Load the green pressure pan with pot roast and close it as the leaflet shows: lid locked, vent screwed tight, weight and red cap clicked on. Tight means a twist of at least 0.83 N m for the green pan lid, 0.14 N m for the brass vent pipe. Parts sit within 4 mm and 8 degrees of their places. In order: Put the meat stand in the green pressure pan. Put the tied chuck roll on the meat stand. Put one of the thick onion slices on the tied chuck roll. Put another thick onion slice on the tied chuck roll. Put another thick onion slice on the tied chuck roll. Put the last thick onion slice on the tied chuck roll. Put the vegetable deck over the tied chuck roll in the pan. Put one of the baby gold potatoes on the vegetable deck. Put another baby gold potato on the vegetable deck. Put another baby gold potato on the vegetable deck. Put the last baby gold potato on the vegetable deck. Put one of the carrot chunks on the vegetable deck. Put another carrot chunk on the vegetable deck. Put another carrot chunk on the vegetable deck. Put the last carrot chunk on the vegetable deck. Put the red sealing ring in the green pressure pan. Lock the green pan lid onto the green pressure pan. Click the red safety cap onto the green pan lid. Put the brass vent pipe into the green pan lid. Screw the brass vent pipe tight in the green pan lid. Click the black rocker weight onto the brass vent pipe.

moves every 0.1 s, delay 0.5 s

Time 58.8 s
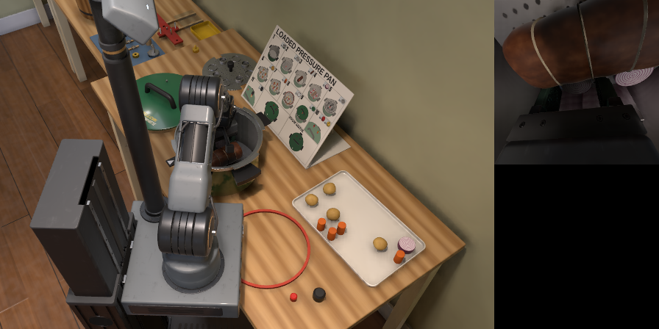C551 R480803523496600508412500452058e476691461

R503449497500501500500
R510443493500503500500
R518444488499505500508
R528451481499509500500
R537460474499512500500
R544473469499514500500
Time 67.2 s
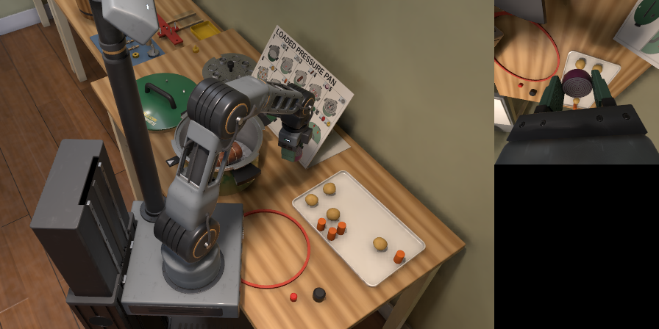C551 R532758478501600500545500589047e490662421

R469539520500511501500
R483548512500506501500
R493543506
R498532502501501500500
R500519500
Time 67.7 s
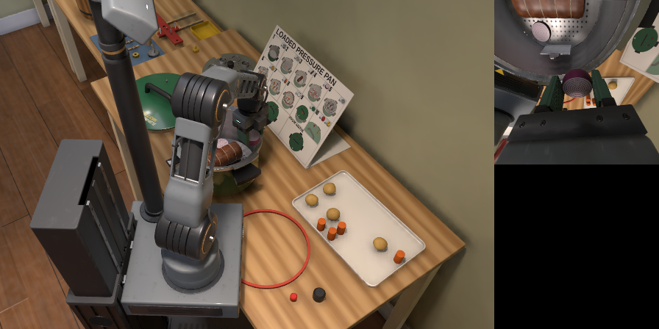C551 R503761494501600500572499569047e481663427

R500511500
hold
R500502500
hold
R501500499
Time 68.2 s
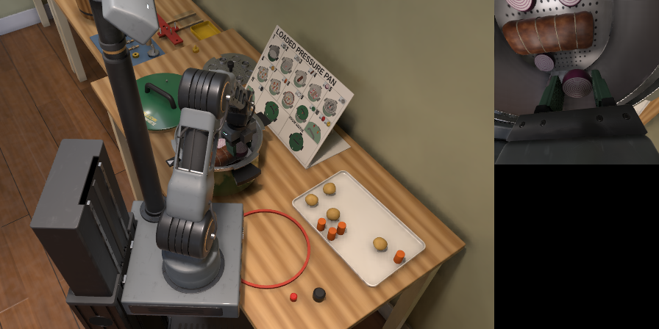C551 R496781499500600500578500563047e481671440

hold
hold
hold
R500509500
R499519499
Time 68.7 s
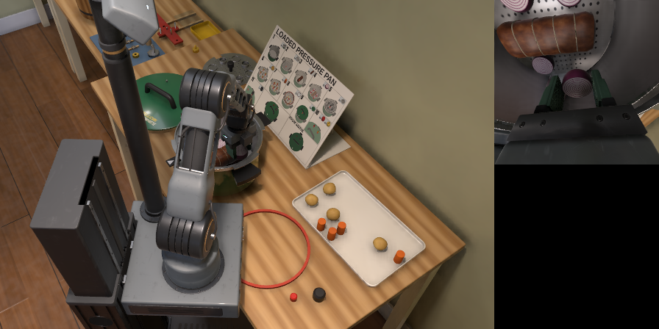C551 R496783499500600500578500563047e482672442

R499528499
R499533499
R500532500
R500526500
R500518499
R500511500500500500514
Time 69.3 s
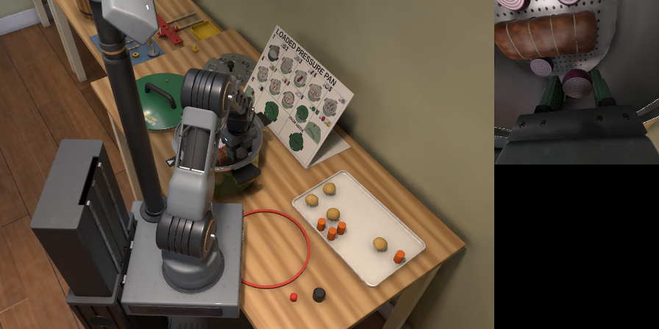C551 R497787498500600500578500563047e482674444

R500505500500500500511
R500501500
hold
hold
hold
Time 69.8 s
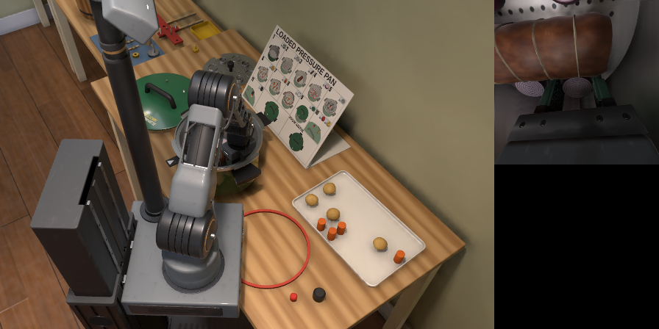C551 R496802498500600500578500563047e484682452

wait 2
R500489500
R500477500
R500460500
R500447499
R501440497500501500500
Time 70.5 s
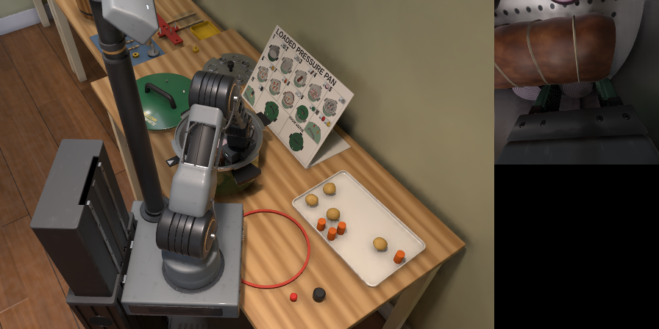C551 R496803498500600500578500563058e485683453

R503440493500502500500
R511448480499506500500
R520459465499510500500
R530477455500513500500
R537491452500515500500
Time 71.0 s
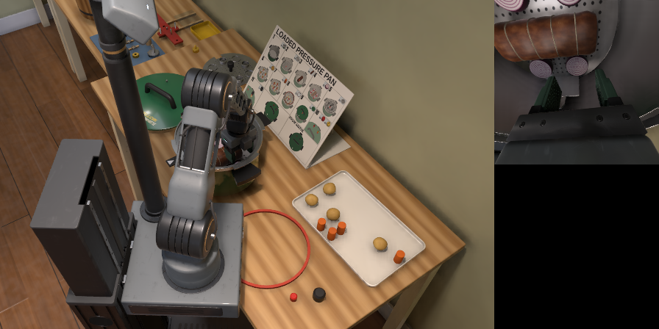C551 R496784498500600500578500563058e482674444

R542498451499516500500
R543500451499516500500
R541504451499516500500
R539507449499516500500
R534512446499516500500
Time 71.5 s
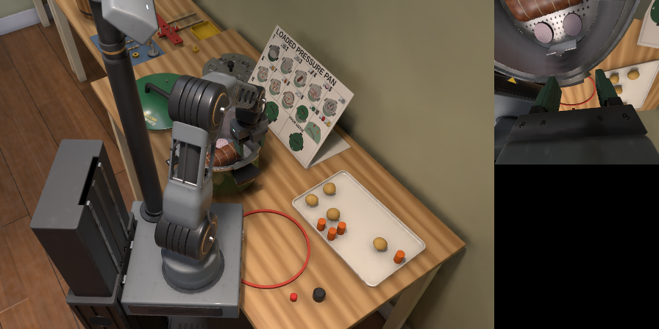C551 R506763482500600501587499549058e480661423

R527515444499516499500
R518517448499514499500
R511518455500512499500
R507517461500510500500
R504515464499509500500
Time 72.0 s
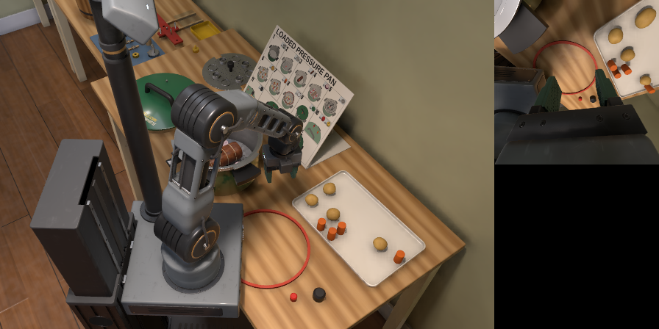C551 R528764456499600501598500522058e484658411

R502518457499510499500
R500522448499512499500
R500522445499513500500
R500521449499512500500
R501517460499510500500
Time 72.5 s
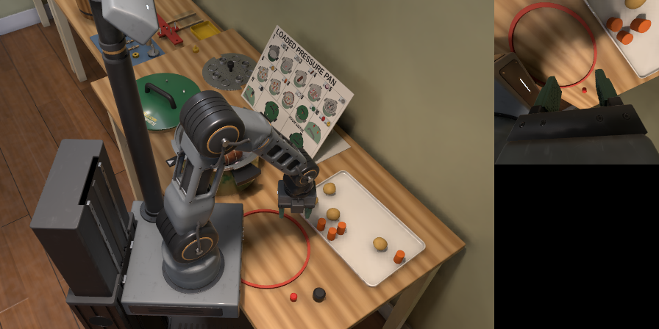C551 R536773432500600501600500499058e488658406

R502513470499508500500
R505514469499508500500
R507516464500509500500
R507514470500508500500
R506509480499505500500
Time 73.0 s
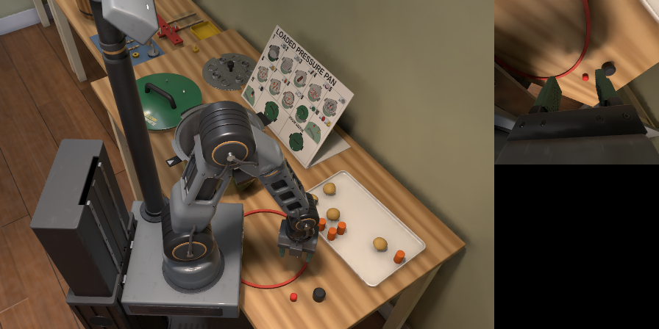C551 R536784406500600500597500478058e495659400

R503504490
hold
hold
hold
hold
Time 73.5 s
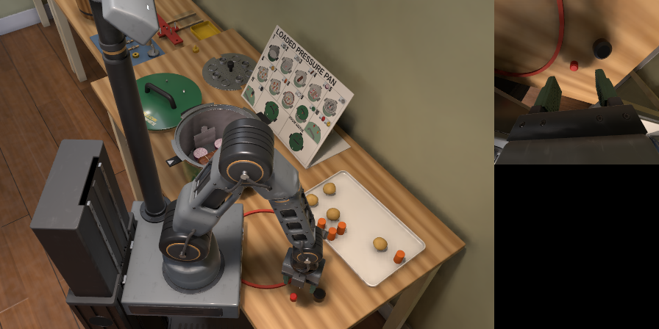C551 R539791390500600501593501464058e504663393

B496500504
B488500512
R499500500 B478500522
R499500501 B469499532
B462499540
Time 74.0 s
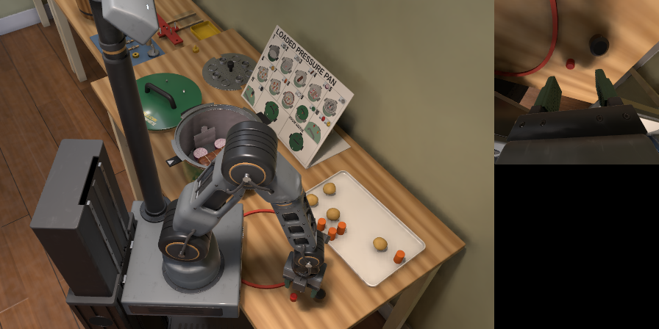C551 R539791389500600500593500463058e506664392

B455498546
B448497552
B442497558
B437496561
B433496565
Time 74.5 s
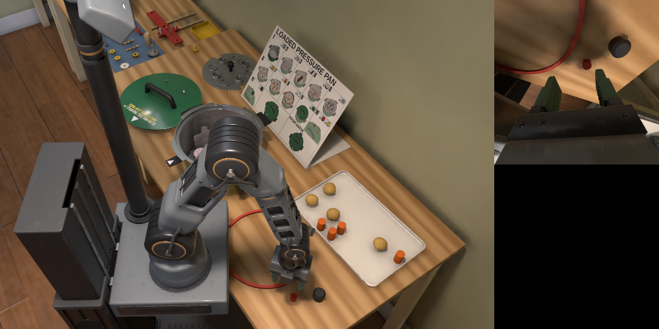C551 R529792395500600500595500470058e497664395

R500500500 B430496568
B430496568
B430495569
B430495569
B432496565
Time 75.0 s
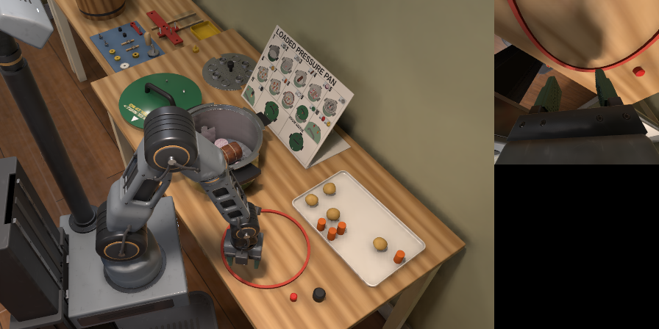C551 R498792408500600500600500490058e468664401

B435496561
B439496559
B446497553
B452497546
B459498539
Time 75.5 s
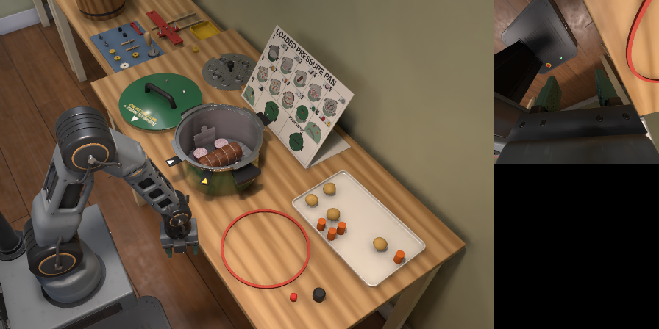C551 R455792415500600500599500516058e429664401

B466498532
R501500500 B474499523
B484499514
B493499506
B501499505
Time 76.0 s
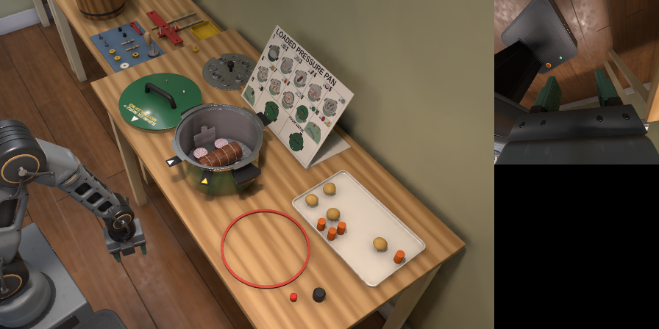C551 R422792412500600500593500536058e397664392

R501500500 B509499510
B517500519
B525500529
B533501536
B540501542
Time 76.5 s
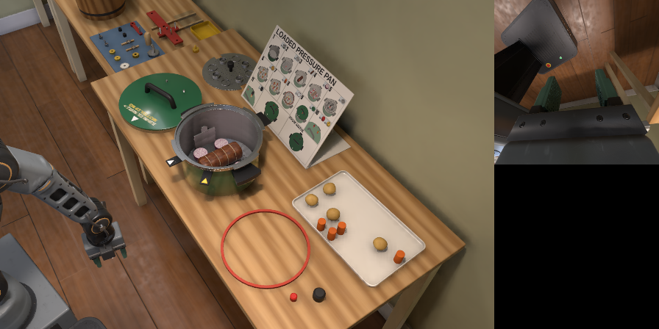C551 R411792409500600500591500542058e386664387

R500501501 B545502548
B551503553
B557503558
R500500501 B561504559
B566504564
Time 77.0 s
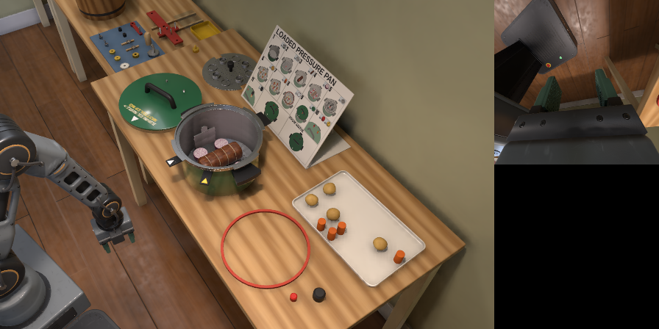C551 R415791423500600500587500549058e391664397

B569505567
B570505567
B571505568
B572505566
B573505568
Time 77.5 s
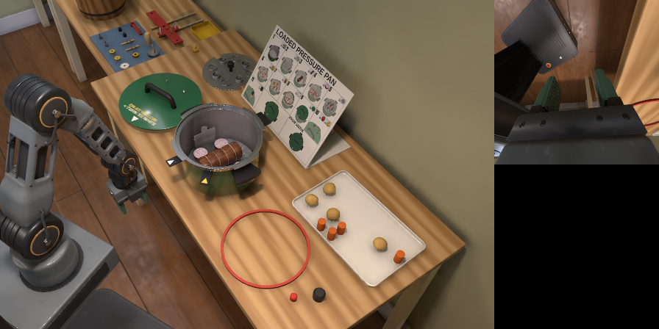C551 R419792458500600500576500565058e399664426

B571505566
B569505563
B566505560
B562504556
B557504551
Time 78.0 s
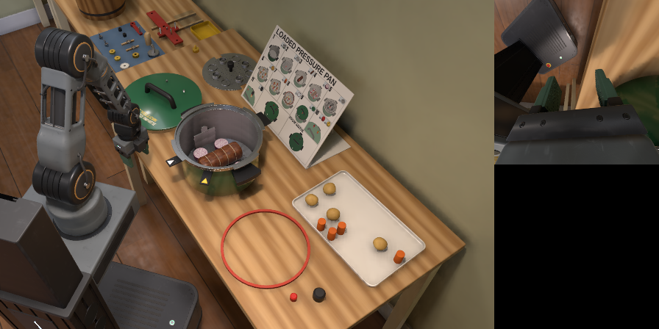C551 R413792502500600500557500582058e403664466

B552503546
B547503541
B540502535
B533502529
B526502522
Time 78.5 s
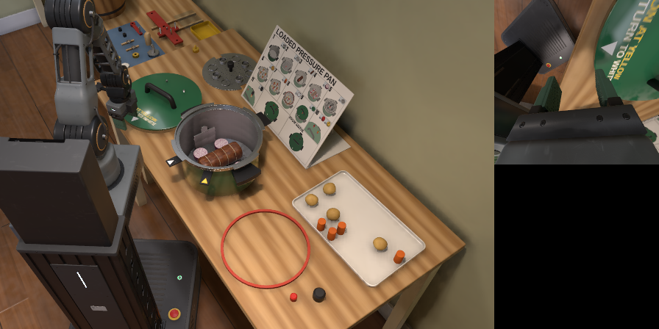C551 R398792542500600500536500593058e396664504

B518501515
R501500499 B510501507
hold
hold
hold
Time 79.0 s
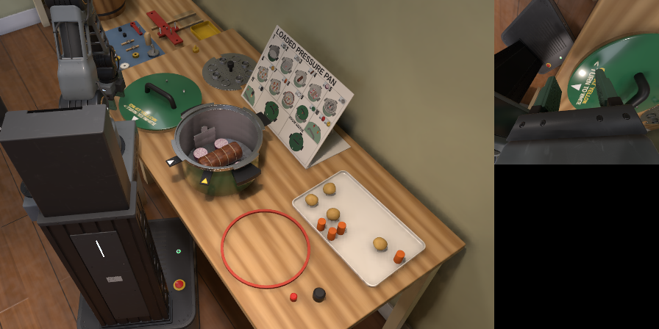C551 R385792564500600500522500597058e387664528

hold
R501490501 B500500500
R504479502500499500487
R516476509500495500500
R529479517500491499500
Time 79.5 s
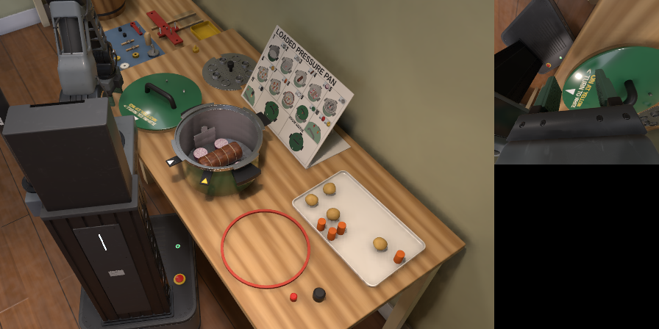C551 R383792567500600500521500598058e385664534

R542488526500487499500
R552496531500484498500
R556501533500483497500
R557501533500483497500
R557500533500482498500
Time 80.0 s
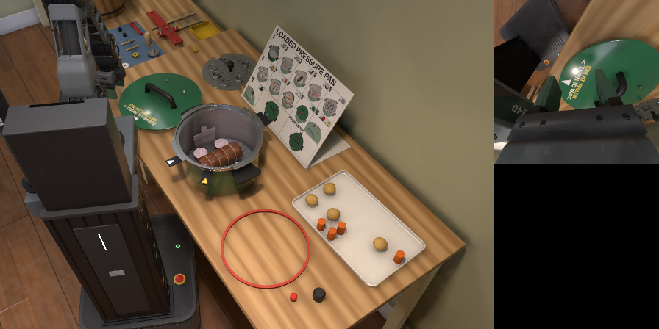C551 R388784570500600500516500599058e387661527

R557500533500482498500
R557502533501483498500
R556502533501483498500
R556501533501482498500
R556501533501482498500
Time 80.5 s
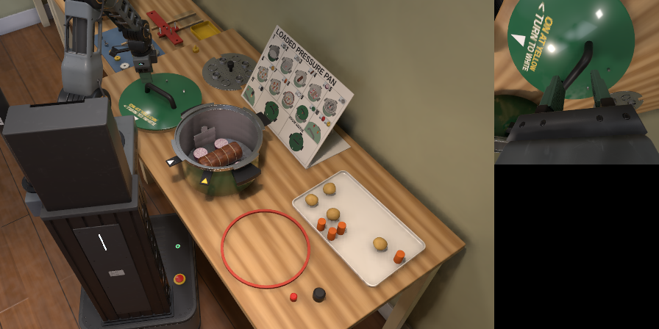C551 R415782586503600500486500599045e398665534

R556501533501483498500
R556502534502483498500
R555505535502482498500
R553510534501483498500
R549514531501484498500
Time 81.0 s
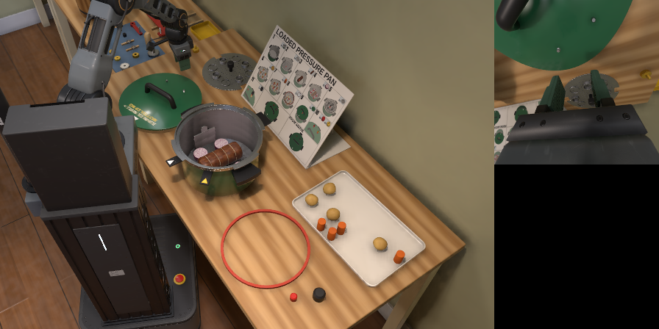C551 R445782604505600503455500589045e412676544

R544518527502486498500
R530522517502491499500
R514524508501496499500
R505519503
R501512501
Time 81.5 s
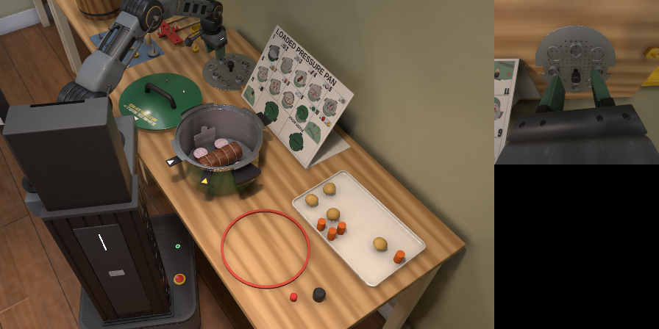C551 R474784622506600506430500571045e427696554

hold
hold
R500501501
R500501501500499500500
hold
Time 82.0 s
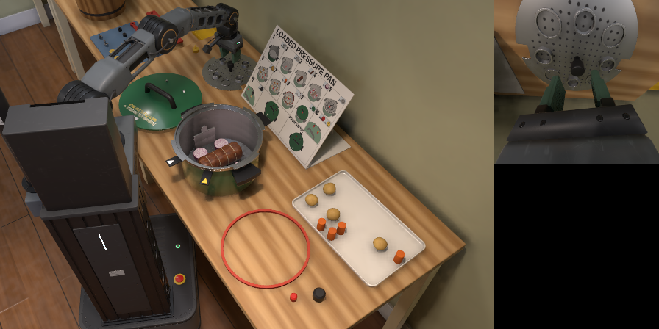C551 R485794628506599508422500563045e434718559

hold
R499512500
R499523501
R499526502
R500522501
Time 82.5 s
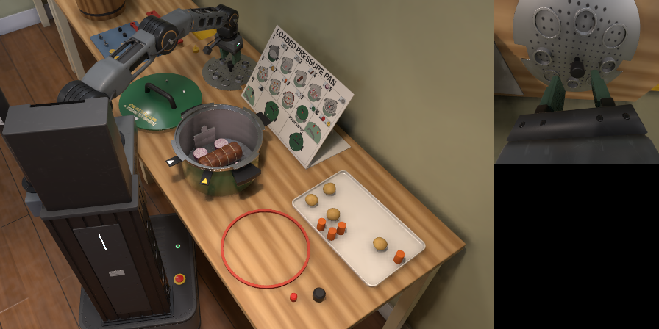C551 R485795628506599508422500562045e434719559

R500513500
hold
hold
R500500500500500500460
R500501500500500500460
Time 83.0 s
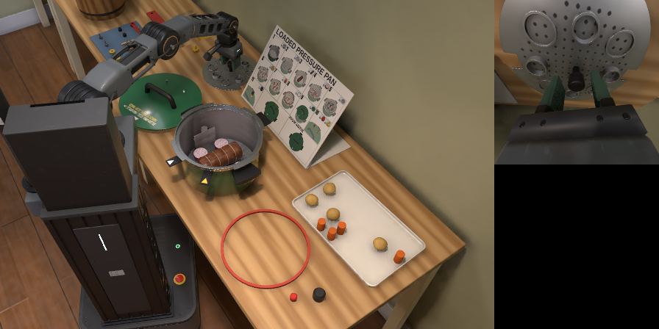C551 R485803629506599508422500562045e434724560

R500501500500500500460
hold
R500500500500500500464
hold
hold
hold
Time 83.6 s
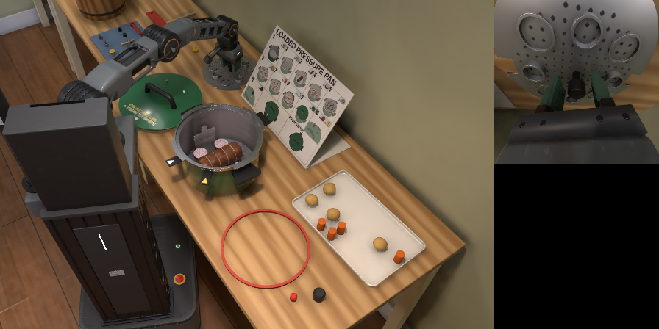C551 R485806629506599508422500562045e435727560

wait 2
R499489501
R499476501
R500457501
R500443500
R500436500
R500434499
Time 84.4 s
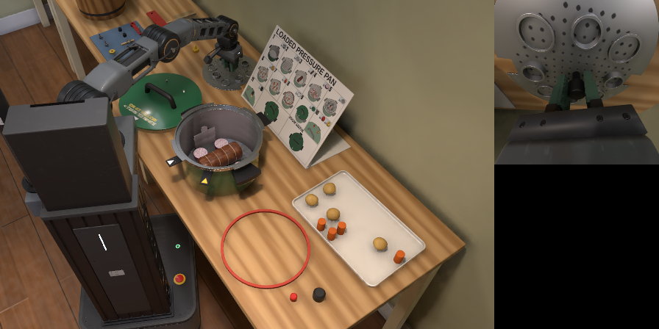C551 R485806629506599508422500562025e435727560

R500433500
R500434498
R500446488
R500462474
R499480459
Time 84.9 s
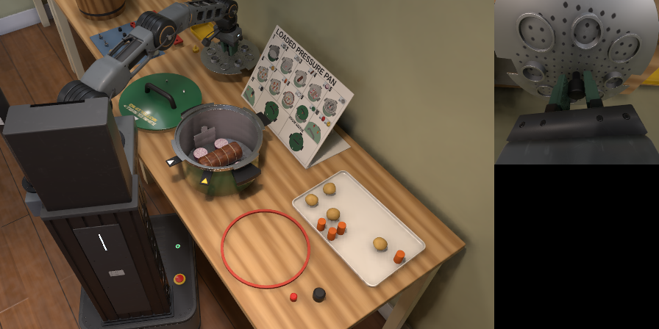C551 R485783629506599508422500562025e433713558

R498493449500499500500
R498498441
R498498436
R498499433
R497499433
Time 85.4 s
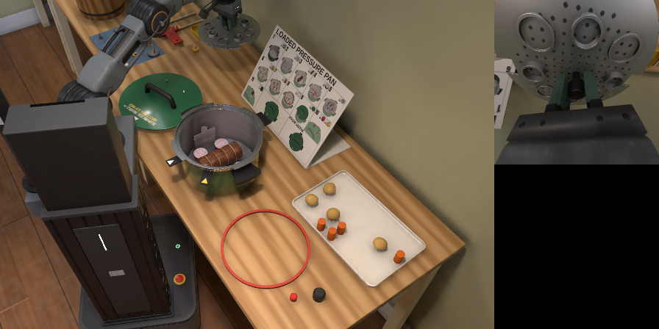C551 R485754624506599508421500562025e430696552

R496499435499499501500
R496499435
R497500435499499500500
R498500435
R498499434
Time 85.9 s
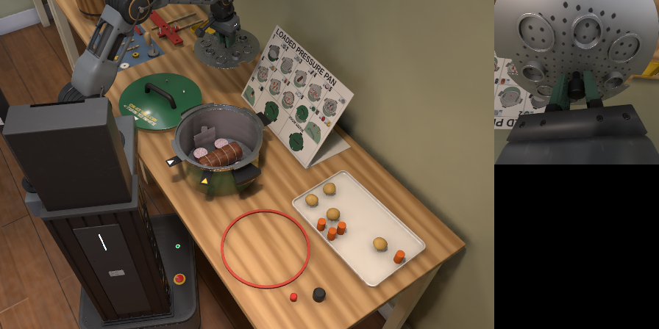C551 R484752592507599509421500561025e424673532

R499499434
R499499434
R498499434499499501500
R498500435
R499501437
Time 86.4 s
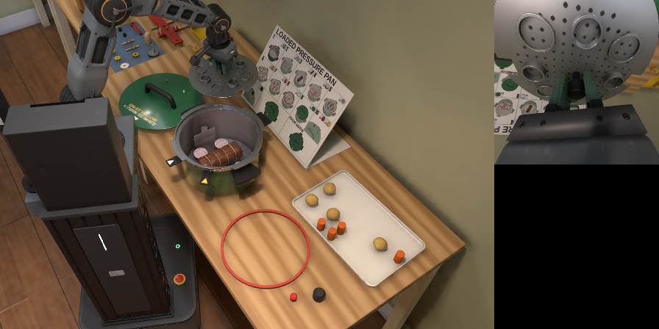C551 R482752557506599509420500560025e416662514

R499510448
R499523465
R500533482499499500500
R501537493
R501535499500500500500
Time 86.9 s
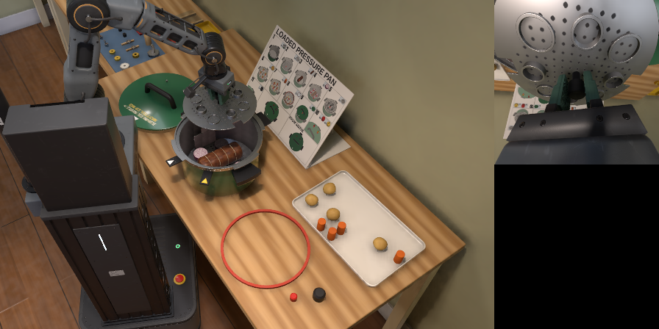C551 R481752522506599509419499559025e408658502

R500529500
R500521500
R500512499
R500505500
hold
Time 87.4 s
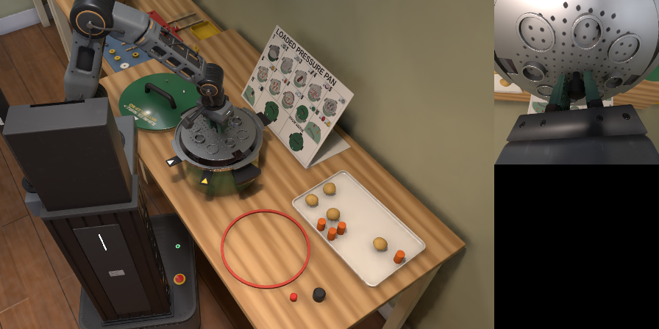C551 R481765505506599508419500558025e414660498

hold
R500499500
hold
hold
R499502500
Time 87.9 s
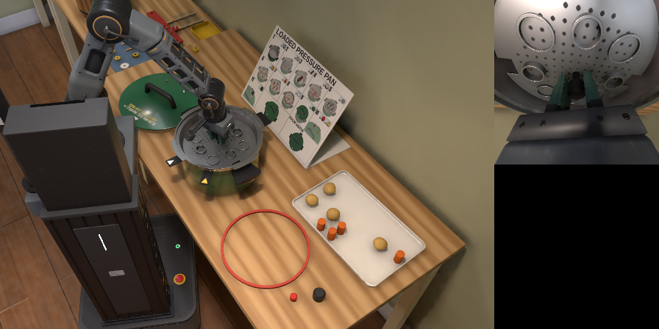C551 R481776505506599508419500559025e422663499

R499505499
R499507499
R500509499
R500512500
R500514500
R500511500
R500509500500500500520
hold
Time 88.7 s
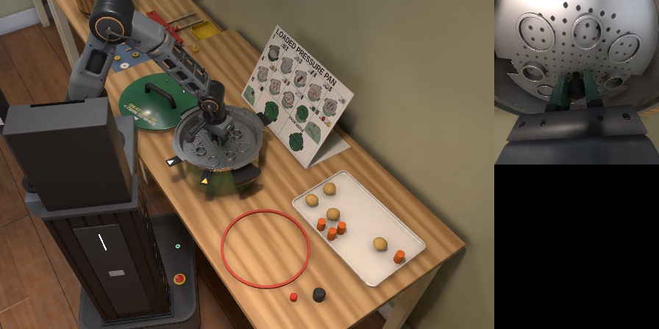C551 R481778505506599508419500558025e423663499

hold
hold
hold
hold
hold
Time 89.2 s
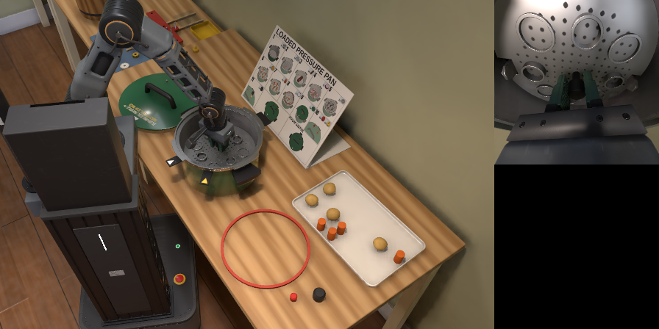C551 R481784505506599508419500559025e428666499

hold
R500490500
R500478501
R498462506500498500500
R495453513500496500500
R488458528499492500500
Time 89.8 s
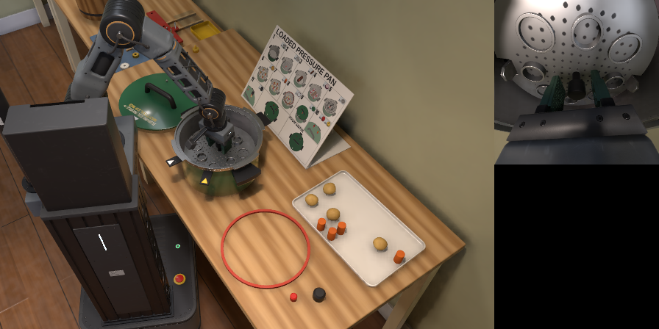C551 R481785505506599508419500559045e428666499

R481470542499488501500
R476485552499486501500
R474494558499484501500
R473499560499484501500
R473500560499484501500
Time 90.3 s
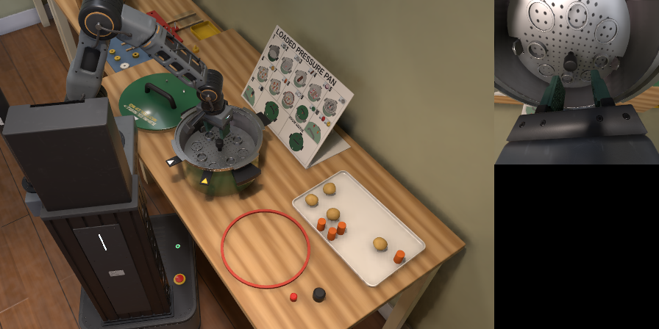C551 R479768509506599509417500555045e417661499

R474500559500483501500
R474500559500483501500
R476500557500485501500
R478500551499486501500
R484501537500490500500
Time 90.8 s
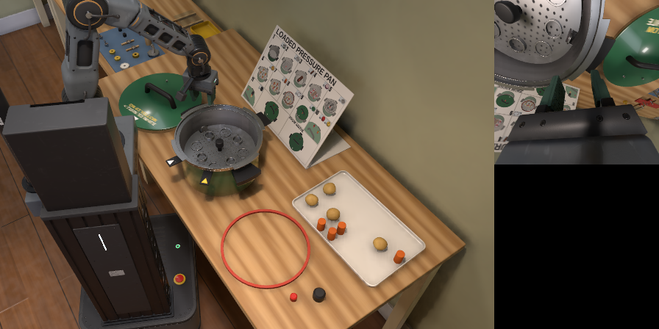C551 R466762537503600506405501531045e406658505

R491501523500494500500
R496501510
hold
R500500501501499500500
hold
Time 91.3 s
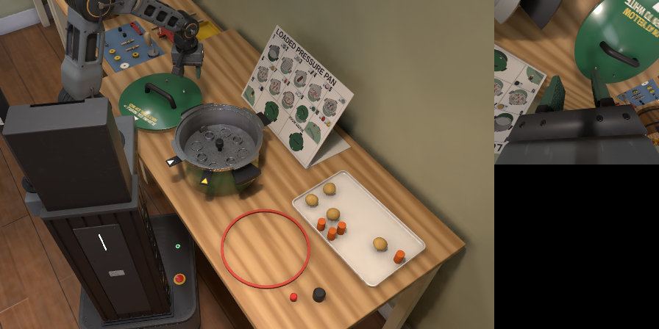C551 R454761566500600505400500504045e406659515

R500500500
B499500500
B492500503
B480500508
B466500514
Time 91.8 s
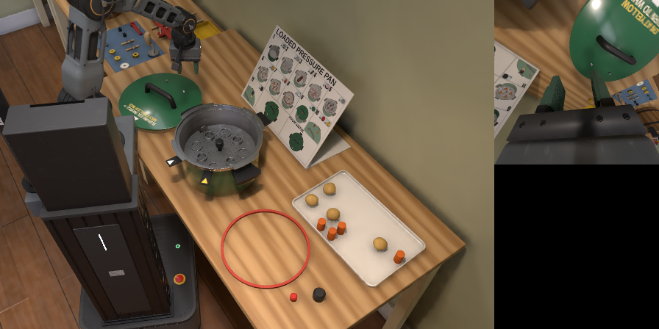C551 R452761570500600505400500500045e407660517

B453499519
B445499523
B441499523
R500500500 B440499523
B443499523
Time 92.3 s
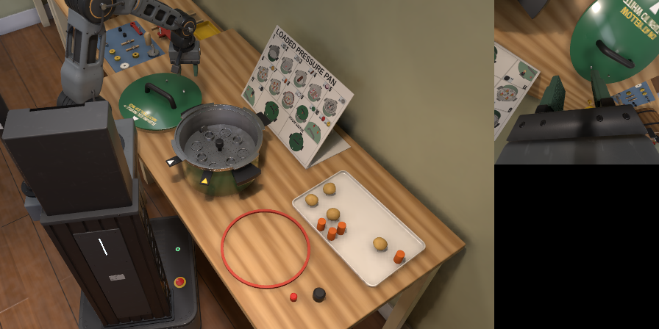C551 R452762565500600505400500499045e407660514

B450499520
B461499514
B475499509
B489500502
B492500493
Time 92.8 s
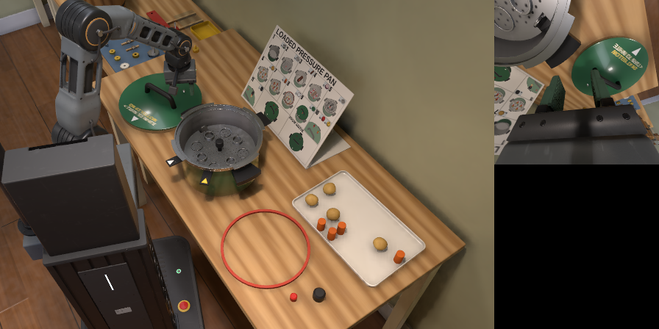C551 R450762540500600505400500490045e410660487

B485500481
B472501469
R501499497 B461501456
B452502448
R501500499 B444503440
